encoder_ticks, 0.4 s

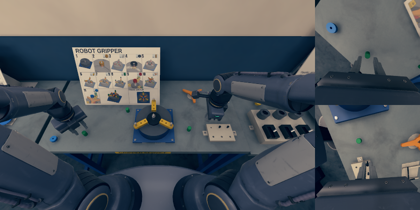R joints -25 13 -25 119 -19 51 -70, 366 -230 93, 1 0 -100, 99 -12 1, 9. L joints -25 12 -53 121 -12 42 26, 326 353 60, 0 0 -100, 70 -71 0, 35. Torso joints 503. Base. Head 0 54. Camera 44 0 646, 58 0 -81, 0 -100 0
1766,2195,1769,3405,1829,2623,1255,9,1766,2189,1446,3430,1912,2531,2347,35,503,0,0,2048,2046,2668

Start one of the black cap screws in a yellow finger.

1697,2289,1883,3304,1858,2688,1182,0,1766,2189,1446,3431,1912,2531,2347,35,503,0,0,2048,2046,2667
